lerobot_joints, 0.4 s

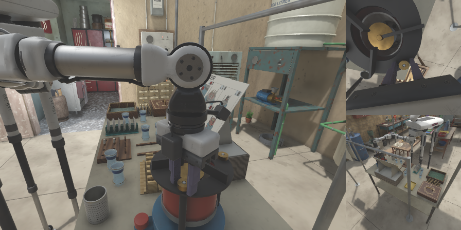R joints 55 103 -98 63 -75 89 133, 830 -261 226, 0 0 -100, 81 -59 0, 34. Torso joints 687. Base. Camera 854 -536 471, -16 92 -35, 98 18 2
{"j1.pos": 55.4, "j2.pos": 103.4, "j3.pos": -98.2, "j4.pos": 63.3, "j5.pos": -74.6, "j6.pos": 88.9, "j7.pos": 132.9, "grip.pos": 31, "t1.pos": 687.4, "forward.pos": 0.0, "left.pos": 0.0, "turn_left.pos": 0.0}

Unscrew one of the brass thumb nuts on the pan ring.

{"j1.pos": 55.3, "j2.pos": 103.9, "j3.pos": -99.0, "j4.pos": 63.3, "j5.pos": -73.8, "j6.pos": 88.4, "j7.pos": 145.3, "grip.pos": 0, "t1.pos": 687.4, "forward.pos": -0.1, "left.pos": 0.1, "turn_left.pos": 0.0}
